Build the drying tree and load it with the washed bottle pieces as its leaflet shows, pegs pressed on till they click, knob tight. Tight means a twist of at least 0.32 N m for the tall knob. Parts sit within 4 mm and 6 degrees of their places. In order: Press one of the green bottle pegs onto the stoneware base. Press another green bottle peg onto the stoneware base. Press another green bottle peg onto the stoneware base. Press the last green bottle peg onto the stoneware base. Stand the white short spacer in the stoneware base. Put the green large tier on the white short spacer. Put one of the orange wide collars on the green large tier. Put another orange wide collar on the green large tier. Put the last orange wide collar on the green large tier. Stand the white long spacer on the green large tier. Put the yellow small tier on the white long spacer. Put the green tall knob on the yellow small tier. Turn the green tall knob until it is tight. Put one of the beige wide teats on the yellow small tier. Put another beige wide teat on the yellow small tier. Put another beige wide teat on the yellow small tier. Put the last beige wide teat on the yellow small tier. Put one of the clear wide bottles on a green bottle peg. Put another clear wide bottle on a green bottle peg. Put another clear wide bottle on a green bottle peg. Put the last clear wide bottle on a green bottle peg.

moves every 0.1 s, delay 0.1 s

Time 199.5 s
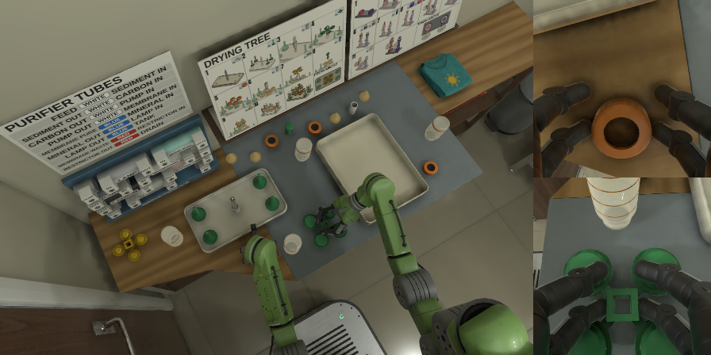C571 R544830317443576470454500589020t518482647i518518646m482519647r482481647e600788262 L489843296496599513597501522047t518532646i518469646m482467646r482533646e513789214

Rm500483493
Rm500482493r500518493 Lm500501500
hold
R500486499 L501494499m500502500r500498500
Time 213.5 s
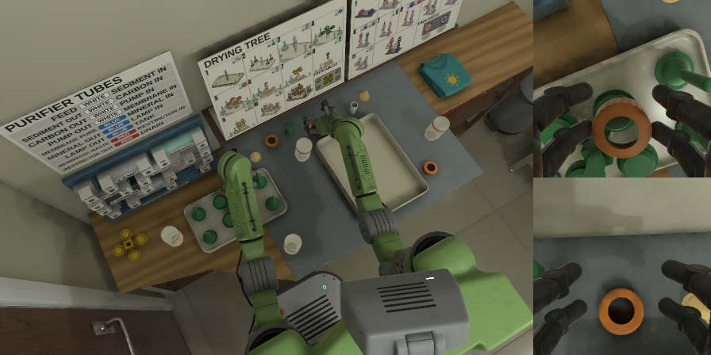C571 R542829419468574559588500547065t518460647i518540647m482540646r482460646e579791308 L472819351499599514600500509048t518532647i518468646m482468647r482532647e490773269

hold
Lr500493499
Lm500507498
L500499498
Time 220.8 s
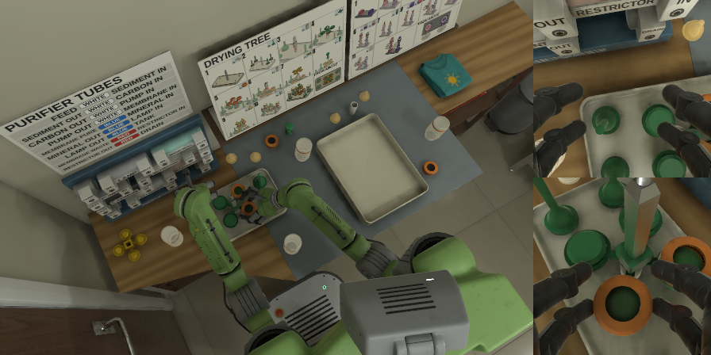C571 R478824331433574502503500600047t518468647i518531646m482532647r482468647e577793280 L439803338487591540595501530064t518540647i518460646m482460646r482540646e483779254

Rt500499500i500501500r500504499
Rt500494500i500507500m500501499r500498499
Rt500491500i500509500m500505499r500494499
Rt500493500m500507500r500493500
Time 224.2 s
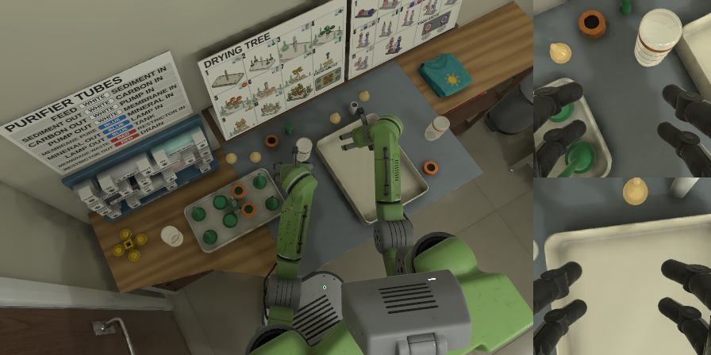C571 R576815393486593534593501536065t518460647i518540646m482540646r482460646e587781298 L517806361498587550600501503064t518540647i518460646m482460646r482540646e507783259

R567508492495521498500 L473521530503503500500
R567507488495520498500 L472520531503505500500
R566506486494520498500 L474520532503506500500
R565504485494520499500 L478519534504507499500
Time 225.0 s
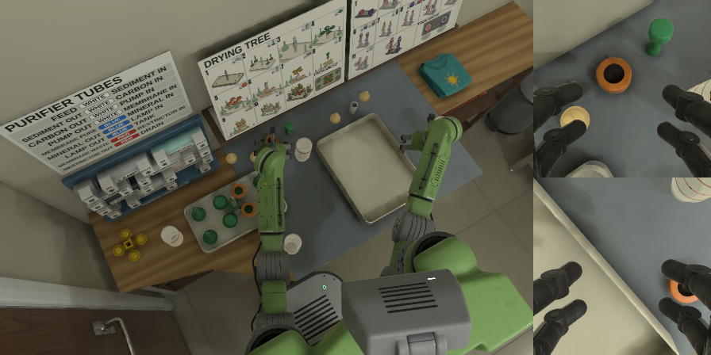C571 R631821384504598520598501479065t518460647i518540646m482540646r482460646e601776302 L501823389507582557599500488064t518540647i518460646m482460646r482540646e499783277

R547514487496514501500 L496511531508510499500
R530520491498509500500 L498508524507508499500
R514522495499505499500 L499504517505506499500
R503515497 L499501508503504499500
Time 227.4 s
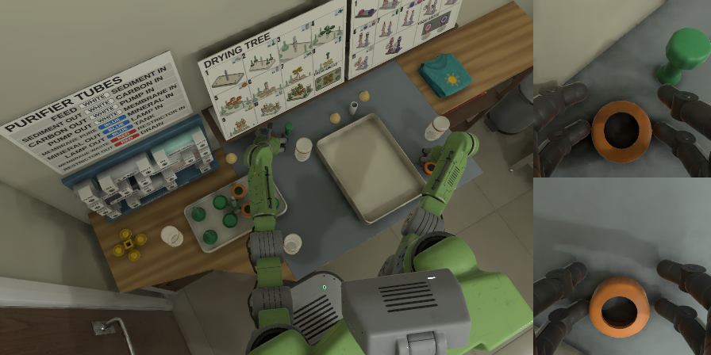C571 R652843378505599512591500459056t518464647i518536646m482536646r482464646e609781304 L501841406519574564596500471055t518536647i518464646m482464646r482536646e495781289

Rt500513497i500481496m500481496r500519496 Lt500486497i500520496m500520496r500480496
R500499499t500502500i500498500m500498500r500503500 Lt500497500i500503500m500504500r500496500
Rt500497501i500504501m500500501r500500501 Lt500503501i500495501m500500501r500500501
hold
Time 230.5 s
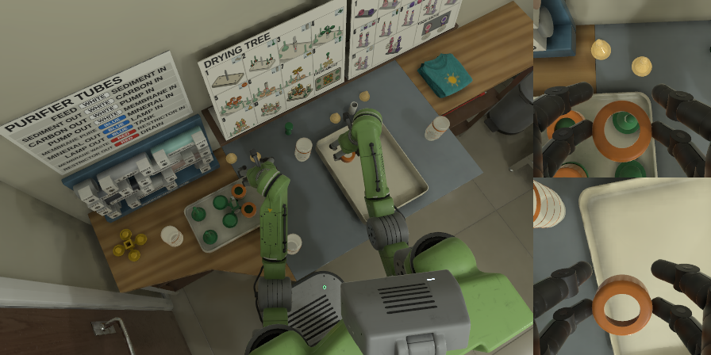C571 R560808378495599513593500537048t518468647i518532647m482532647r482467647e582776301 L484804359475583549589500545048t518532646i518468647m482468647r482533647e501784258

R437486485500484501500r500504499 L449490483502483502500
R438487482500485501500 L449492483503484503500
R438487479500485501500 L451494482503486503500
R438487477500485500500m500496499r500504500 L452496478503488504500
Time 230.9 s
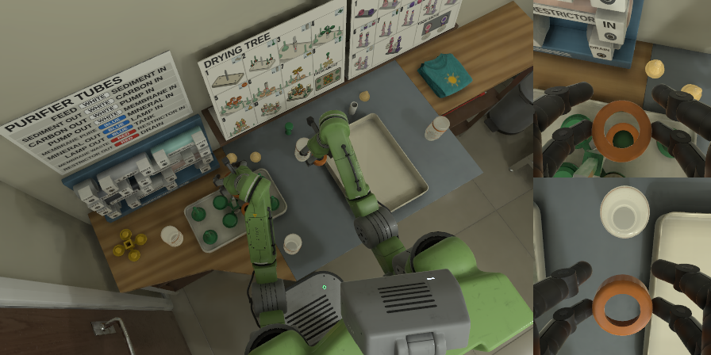C571 R531802371492599511581500558048t518468647i518532647m482532647r482467646e570771303 L460800351461581544575500566048t518532646i518468647m482468647r482532647e496784255

R439488475500485500500e473491501 L453498474503489504500r500495500
R439489475500486501500r500505500 L453501472503491504500
R439489476500486501500r500505499 L454504472504493504500
R441488477500486501500 L454504472504495505500
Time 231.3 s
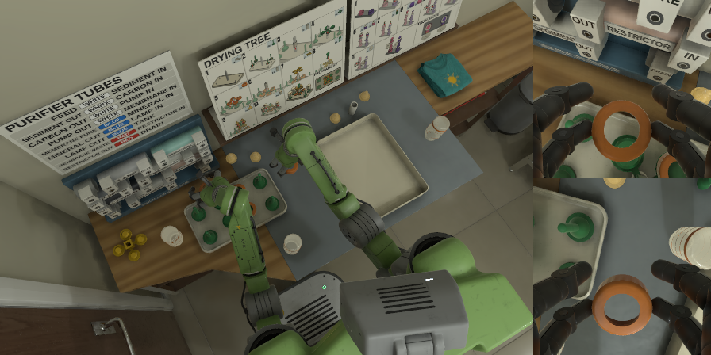C571 R509798363491599509569499572048t518468647i518532647m482532647r482467647e562768303 L443800342452577542567500575048t518532646i518468647m482468647r482532647e494787251

R444489475500486501500 L455505472503496505500
R443489474500486501500 L456504471503497505500
R441488475500485501500 L457505470504498505500r500496499
R438488475500485502500 L457506469504500505500
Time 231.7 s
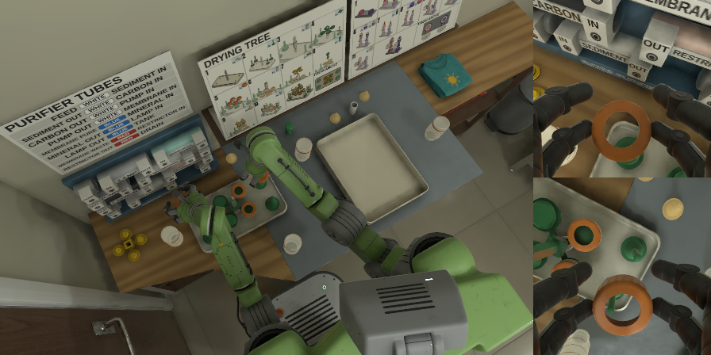C571 R481793352489599507551500586048t518468647i518532647m482532647r482468647e545759304 L421803329445571544563500578048t518532646i518468647m482468647r482532647e491792241

R439489476500486502500 L456506470504500505500
R442493478500487501500 L457508470502501504500
R449500481500488501500r500505499 L458509470501503503500r500495499
R463519487501491502500 L459511470500505500500
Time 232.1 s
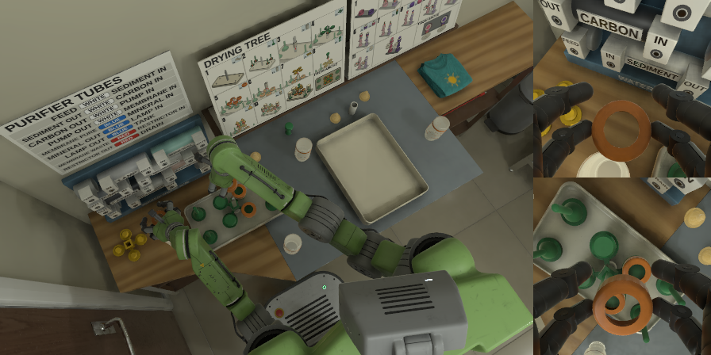C571 R459790343489599504536500593048t518468647i518532647m482532647r482468647e532752304 L405805319443567547564500577048t518532646i518468647m482468647r482532647e490794237

R477537492501495502500 L460513470498507498500m500505499
R491550496e497533498 L464515472497508497500e487497501
R499553498500499502500e501523499 L469515475496508496500e476496502
R504548500 L477513480495507496500
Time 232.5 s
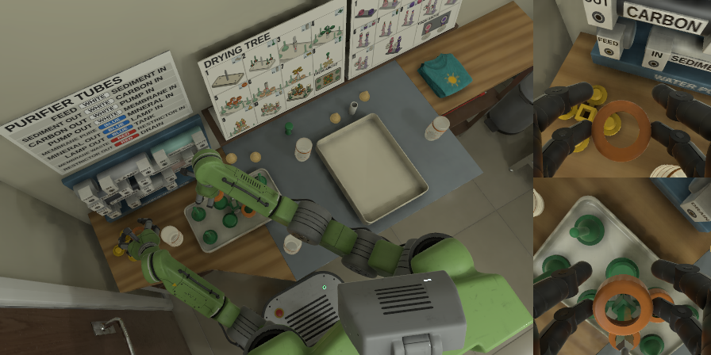C571 R450806340488599504529500596048t518468647i518532647m482532647r482468647e525756303 L389812307450570551571500570048t518532646i518468647m482468647r482532647e483794236

R505534501m500495499 L485509486496506497500
R504520500 L494506492
R503506500 L499501496499501499500
Re497513502 L501498499499500500500
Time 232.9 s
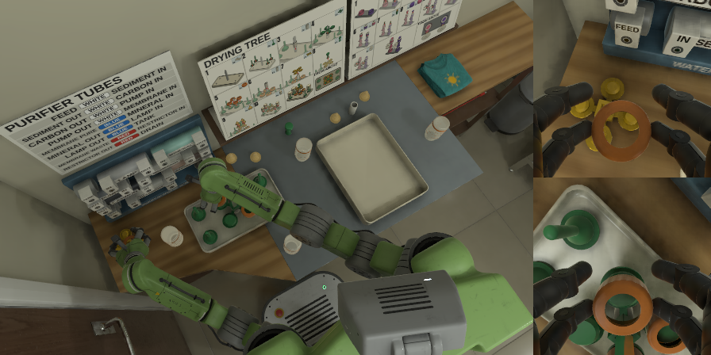C571 R450818340487599503529501596048t518468647i518532647m482532647r482468647e527763302 L383816302456574551576500565048t518532646i518468647m482468647r482532647e476793236

hold
Re496510502 L502499500r500496498
hold
Rr500504499 Lr500496499
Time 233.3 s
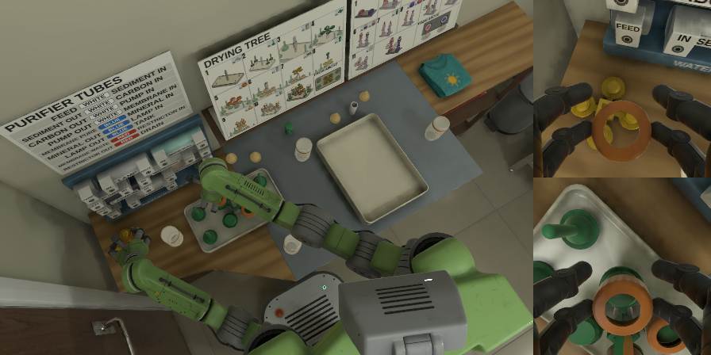C571 R451818340487599504529500596048t518468647i518532647m482532647r482468647e527764302 L383816302457574551576500565048t518532646i518468647m482468646r482532646e476792237

hold
R502500499m500495499
R502504498
R501509498 Lm500505500r500495500
R501512498
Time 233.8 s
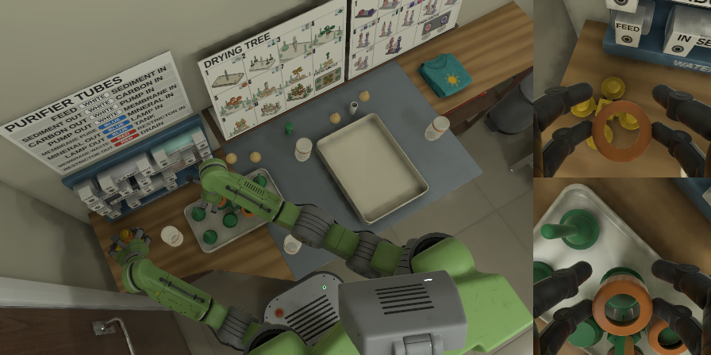C571 R451820340487599504529500596048t518468647i518532647m482532646r482468646e527765302 L383816302456574551576500565048t518532646i518468647m482468646r482533646e476792237

R501512499
R502511499 Lm500505499
R502510499r500505500
R502507499m500495500
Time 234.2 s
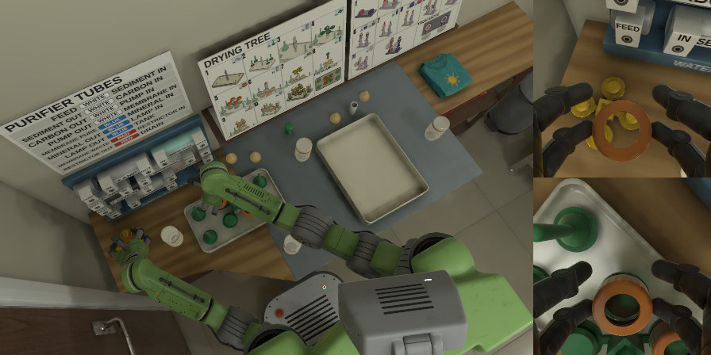C571 R450825339487599503529500596048t518468647i518532647m482532646r482468646e527767302 L383816302457574551576500565048t518532646i518468647m482468647r482532647e476792237

R501502498
hold
Rr500505499 Lr500494499
hold
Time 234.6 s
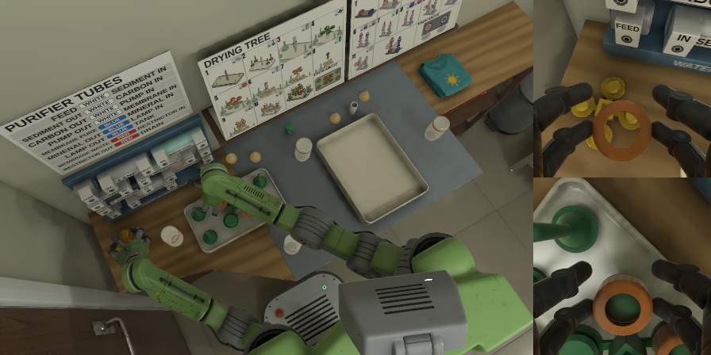C571 R450826339487599504529500596048t518468647i518532647m482532647r482468647e528768301 L383816302456574551576500565048t518532646i518468647m482468647r482532647e476792237

hold
Rm500494499
hold
R502499500
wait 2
Rm500494498
hold
Rt500498500i500502500m500497499r500502499
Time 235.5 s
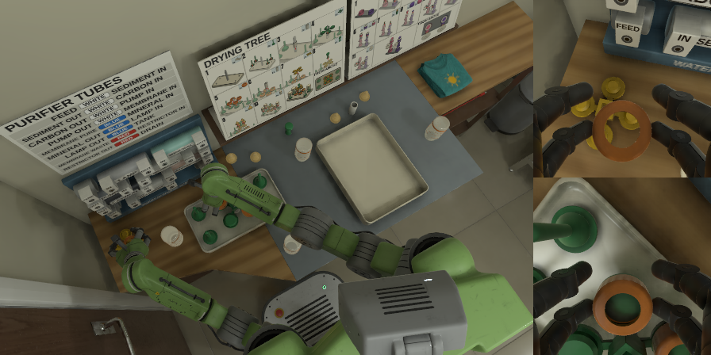C571 R450826339487599504529500596048t518468647i518532647m482532647r482468647e528768301 L383816302456574551576500565048t518532646i518468647m482468647r482532647e476792237

Rt500492500i500508500m500503500r500496499
Rt500492500i500508500m500505500r500494499 Lr500493500
Rm500507500r500494500
Rm500506500r500495500
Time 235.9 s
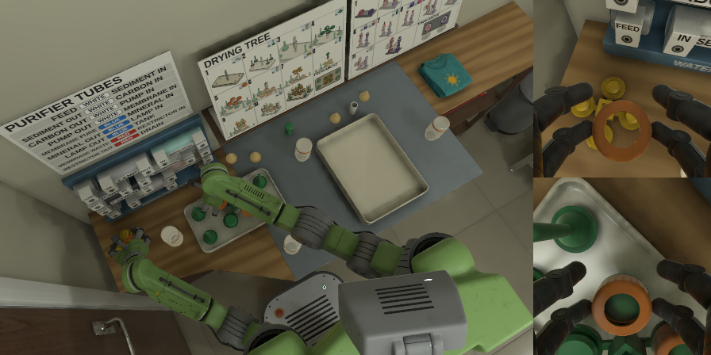C571 R450826339487599504529500596060t518462647i518538647m482534646r482465646e528768301 L383816302456574551576500565048t518532646i518468647m482468647r482532647e476792237

Lr500494499
hold
Rr500499501 Lm500505498
Lr500494498
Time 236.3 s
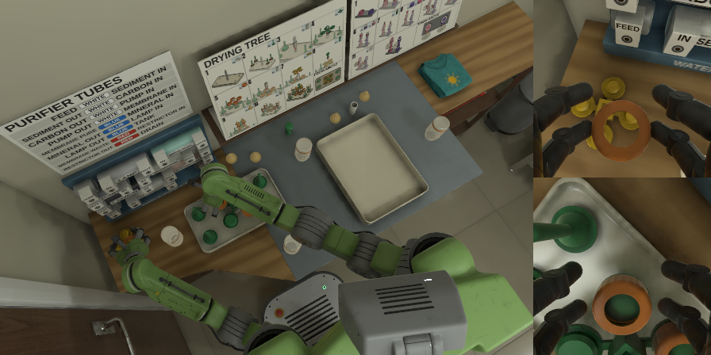C571 R450826339487599504529500596064t518460647i518540647m482540646r482460646e528768301 L383816302456574551576500565048t518532646i518468647m482468647r482532647e476792237

hold
hold
Lr500495499
R502491499 L502494500m500506500
R502479500 L504486501500501500500
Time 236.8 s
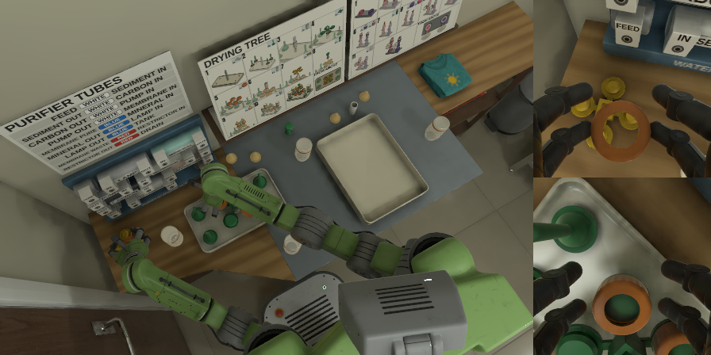C571 R451826339487599504529500596064t518460647i518540647m482540646r482459647e528767301 L383816302457574551576500565048t518532646i518468647m482467646r482531646e476792237

R503463500 L509481503500503500500
R504450500 L515480505500506500500
R511441501500502500500 L521483508500509500500m500507499r500496499
R519437504500504501500 L526487510500511500500
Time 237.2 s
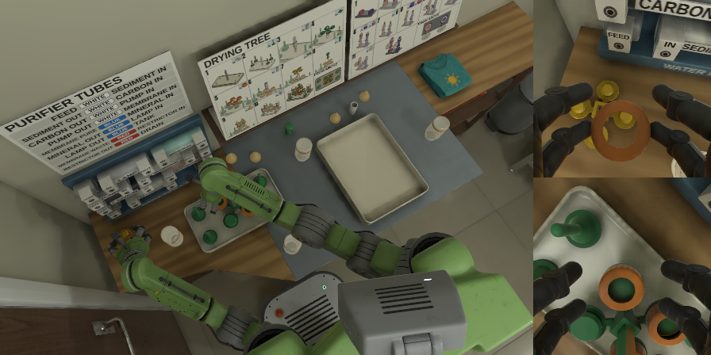C571 R451813339486599504529500596064t518460647i518540647m482540646r482459647e528762301 L386810303459574552579500562048t518532646i518468647m482467647r482531646e476790237

R532444506501506502500 L530492512500514500500
R546456508501508503500 L532492513500516500500
R559476510501510503500 L534493514500517500500
R565493512501512504500 L537492515500517500500
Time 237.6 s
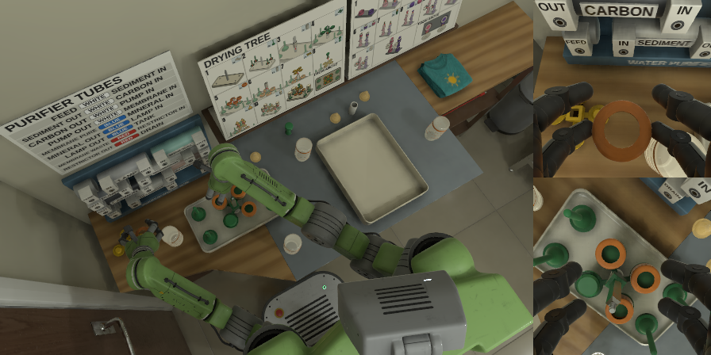C571 R465789342482598507538500592064t518460647i518540647m482540646r482459647e541755300 L399805309470574560590501543048t518532646i518468647m482468646r482532646e479789236

R567507513502512504500 L537492514500517499500
R566513513502512503500 L534490514500516499500
R565516514502512503500 L529491512501514499500
R564517517502512503500 L525492510501513500500
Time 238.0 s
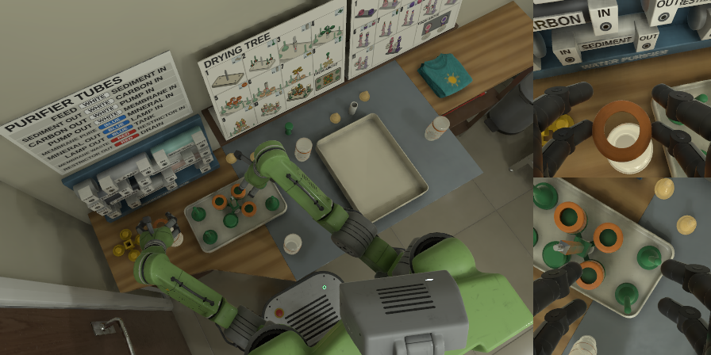C571 R488791347477596513551500586064t518460647i518540647m482540646r482459647e557763295 L412803314483575565597501524048t518532646i518468647m482468646r482532646e481788236

R563519522503513503500 L520494507500510500500
R561519528503513503500 L516496506500508500500
R559520532503513503500 L511498504500505499500r500494499
R555520535504513503500
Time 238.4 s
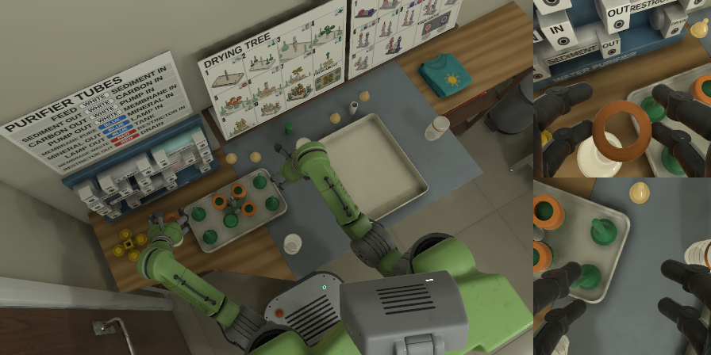C571 R513798356474594521565501576064t518460647i518540647m482540646r482459647e572776290 L421800318493574567600501510048t518532646i518468647m482468646r482532646e482787237

R552520537504513503500 L502499500m500506500
R549518540505512503500 Lr500494500
R546517545505512503500
R542518549505512503500
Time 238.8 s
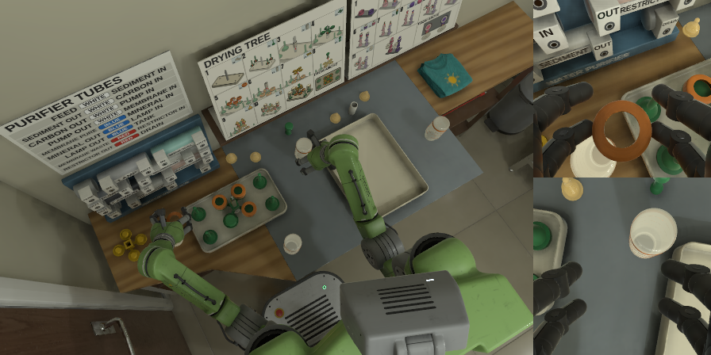C571 R537807374474591532579501561064t518460647i518540647m482540646r482459647e580784291 L422800319495574567600500508048t518532646i518468647m482468647r482532647e482787237

R540517551506513502500 Lr500494499
R539516551506512502500 Lm500505499
R538514550506512502500 Lm500505498
R538513550506512502500
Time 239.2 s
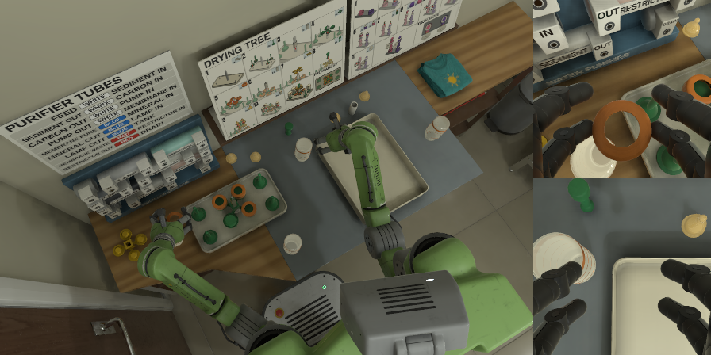C571 R551813393477589540587501549064t518460647i518540647m482540646r482459647e582786298 L422800319495574567600500508048t518532646i518468647m482468647r482532647e482787237

R536513550506512502500
R533513551506511501500
R527512546506510501500
R520510534505508501500 Lr500494498
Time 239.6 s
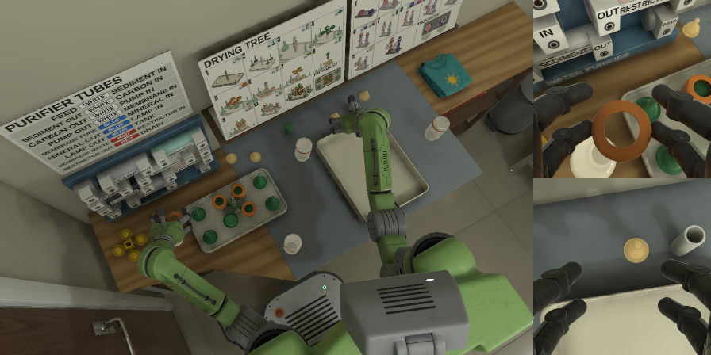C571 R568819416482585550594501533064t518460647i518540647m482540646r482459647e585786312 L422800319495574567600500508048t518532646i518468647m482468646r482532647e482787237

R512507520504505500500 L500499499
R505502508
hold
hold
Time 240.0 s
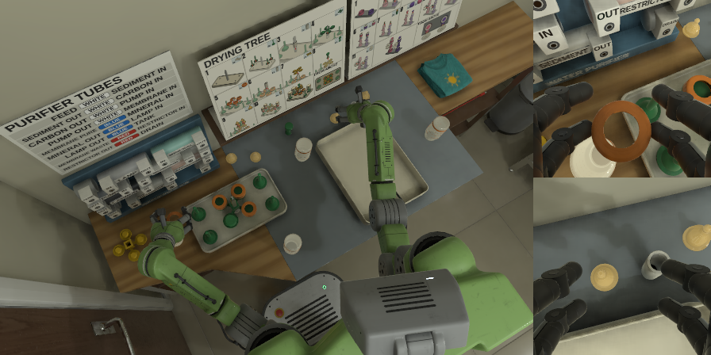C571 R572822424485583554596500528064t518460647i518540647m482540646r482459647e586786315 L422800319495574567600500508048t518532646i518468647m482468646r482532646e482787237

hold
R500500499
hold
R500501499 L501500501m500506500r500495500
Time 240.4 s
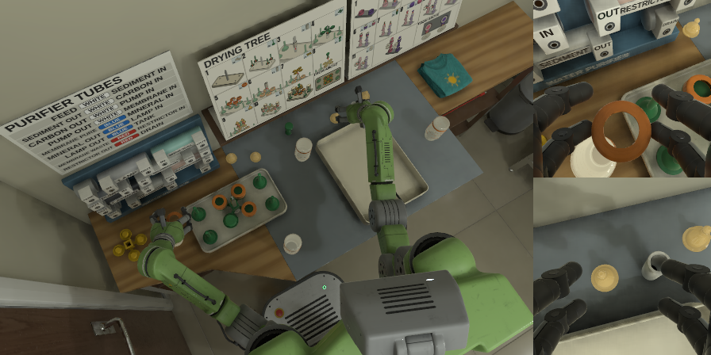C571 R572822424485583554596500527064t518460647i518540647m482540646r482459647e586786315 L422800319495574567600500508048t518532646i518468647m482468646r482532646e482787237

hold
hold
Lr500494499
R500499499 Lm500506499
B499500500
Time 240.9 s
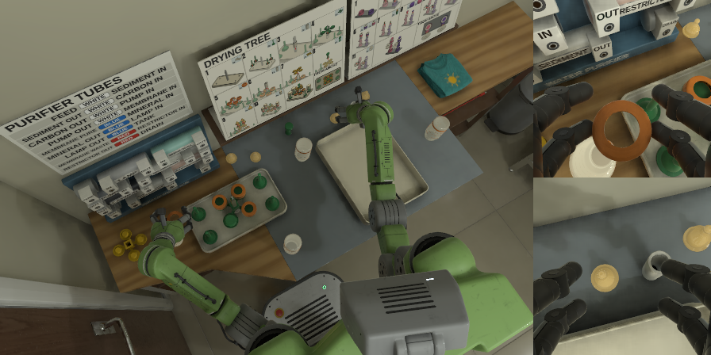C571 R572822424485583554596500527064t518460647i518540647m482540646r482459647e586786315 L422800319495574567600500508048t518532646i518468647m482468647r482532647e482787237

B491501500
B478503501
B469504501
B471504501
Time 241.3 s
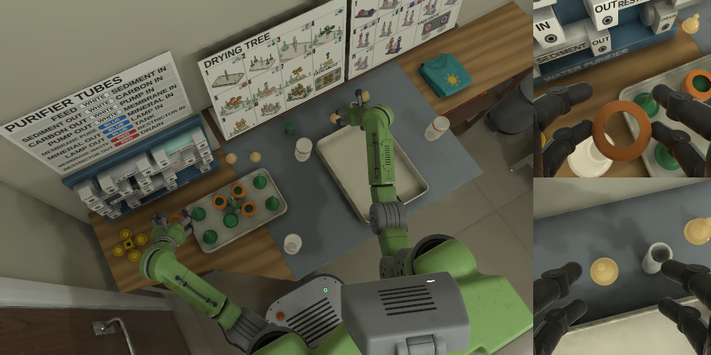C571 R574823418485583554596500528064t518460647i518540647m482540646r482459647e588786307 L424801313495575566600500508048t518532646i518468647m482468647r482532647e485787230

B483502500
Lm500506498
hold
hold
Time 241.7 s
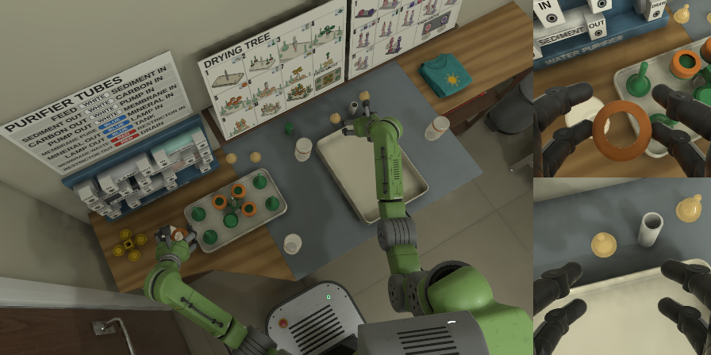C571 R576821411484582555596500528064t518460647i518540647m482540646r482459647e590786304 L427799306495574567600500508048t518532646i518468647m482468647r482532647e486787226

hold
hold
hold
hold
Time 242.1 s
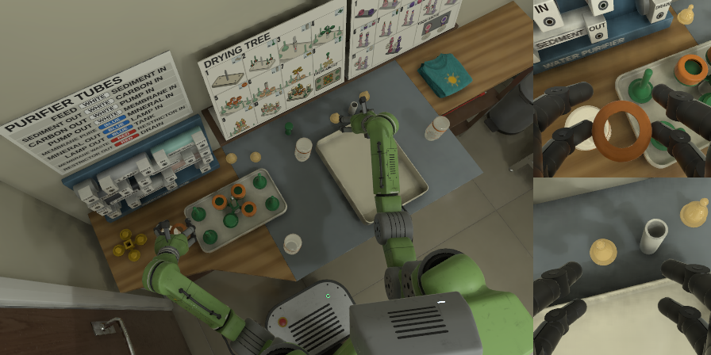C571 R575822414485583554596500528064t518460647i518540647m482540646r482459647e590786304 L426800309495574567600500508048t518532646i518468647m482468646r482532647e486787226

Lm500505499
R498502502
hold
Lm500505500
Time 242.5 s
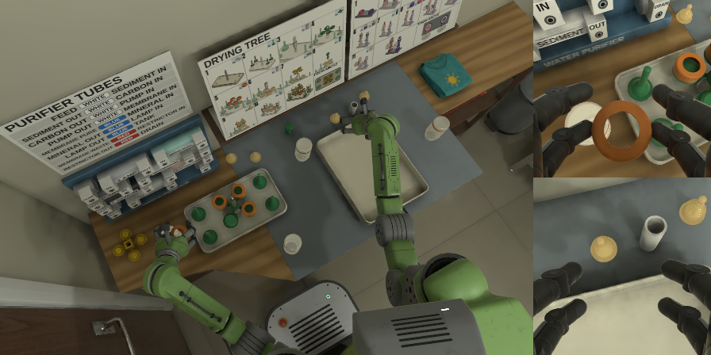C571 R575822413485583554596500528064t518460647i518540647m482540646r482459647e590786304 L426800308495574567600500508048t518532646i518468647m482468646r482532647e486787226

hold
R502498497 Lm500506500
Lr500494499
Lm500506499
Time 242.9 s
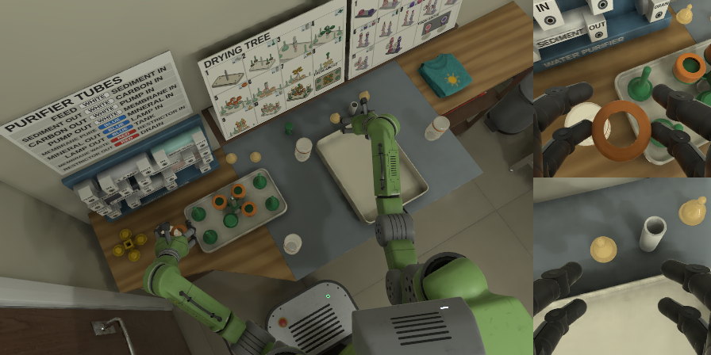C571 R576822413485582554596500528064t518460647i518540647m482540646r482459647e590786304 L426800308495574567600500508048t518532646i518468647m482468647r482532647e486787226

Rt500501500i500499500m500500501
R501499506t500506500i500494500m500494501r500506500 L507502503500504500500
R503498514501501501500t500511500i500489500m500489500r500512500 L519504507500509500500
R505496526502502501500t500505499i500492499m500492499r500508499 L534508514500516500500
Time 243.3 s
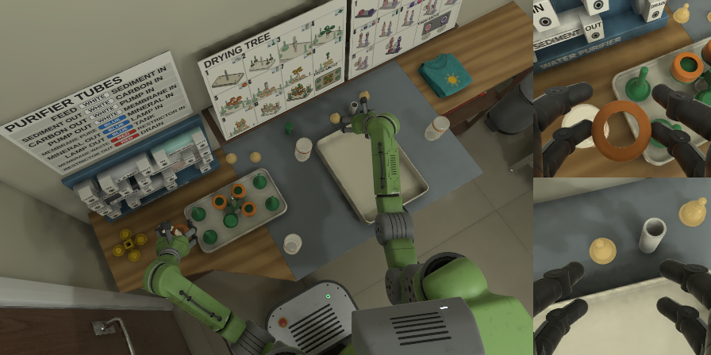C571 R576822415485583554596500528057t518463647i518537647m482537647r482462647e590786305 L428801309497574567600500504048t518532646i518468647m482468647r482532647e486787226

R505495535503502501500t500516496i500477494m500477494r500523494 L546511520500522500500
R505493540503502501500t500503500i500497500m500497500r500503500 L553514524500525500500
R506494539503503501500t500509499i500489498m500489498r500512498 L555515526500527500500
R507495533503503500500t500495502i500508503m500508503r500493503 L552517524500526500500
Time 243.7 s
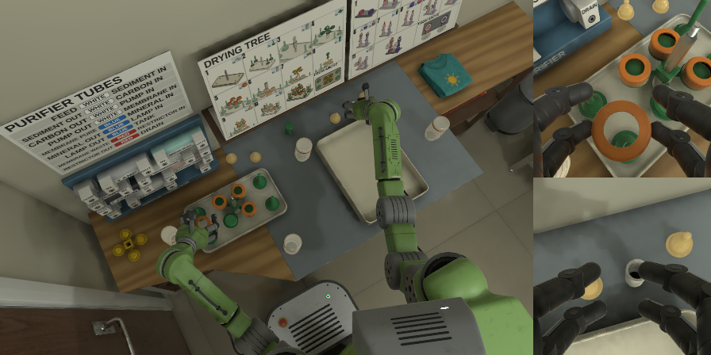C571 R578821430485581557597501525032t518475646i518523645m482523645r482477645e590780316 L448806318517575565597501474048t518532646i518468647m482468647r482532647e489788228

R506496524503502500500t500496501 L545519520500523499500m500506498
R504496513 L532522513500516499500
R502497504m500503500r500497500 L518523506501509499500
L507517501
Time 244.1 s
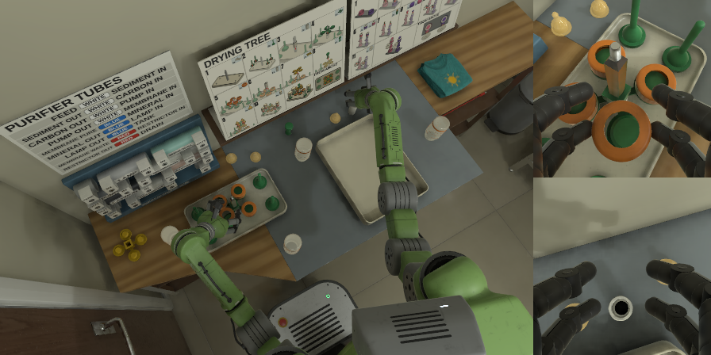C571 R580820439486579559597500522041t518471647i518528647m482529647r482472647e591774324 L465816326535575557585500448048t518532646i518468647m482468646r482532647e490790232

R500498498501500500500 L502508499
R499498499r500499500 L500502499500500500500m500506499
hold
hold
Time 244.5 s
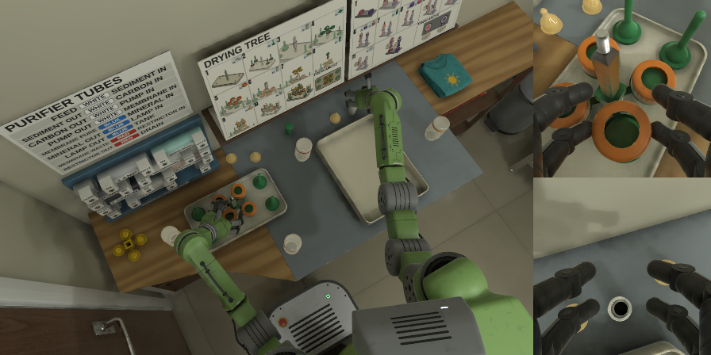C571 R580820439486579560597500522041t518471647i518529647m482529647r482471647e591774324 L465818326535574557585500447048t518532646i518468647m482468646r482532647e490790232

hold
R500498498 Lm500506500
L499498497
R500497498
R500498498
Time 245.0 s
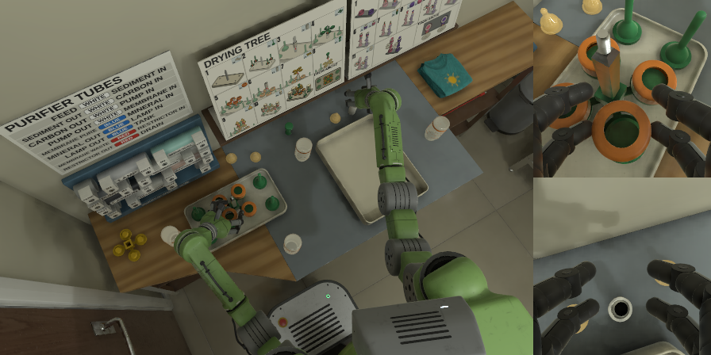C571 R580820439486579560597500522041t518471647i518529647m482529647r482471647e591774324 L465818326535574557585500447048t518532646i518468647m482468647r482532647e490790232

hold
hold
R499506498 L500504496m500506499
R499514497 L500509494
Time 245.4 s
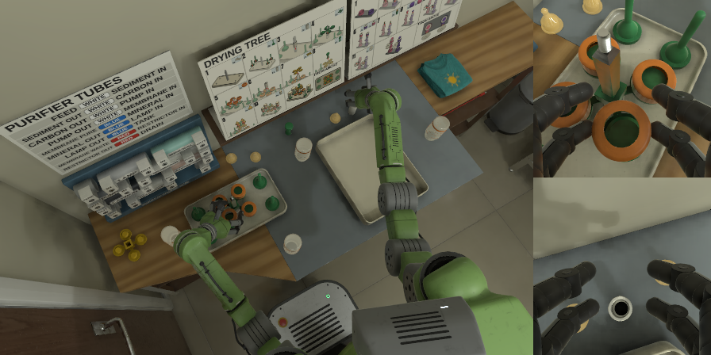C571 R580820439486579560597500522041t518471647i518529647m482529647r482471647e591774324 L465818325535574557585500447048t518532646i518468647m482468647r482532647e490791232

R499522497 L500512495
R499524498 L500511497
R499522498 L500511498
R500515498 L499511499
